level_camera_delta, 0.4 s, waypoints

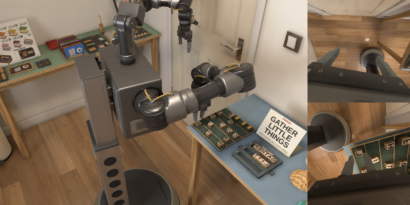R 198 1013 1105, 0 100 0, 87 0 48, 31. L 159 845 1588, 0 100 0, 36 0 -93, 110. Base. Camera 1070, -3 63 78, 100 4 0

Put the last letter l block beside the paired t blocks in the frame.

R500535500 L500500500 B500500500
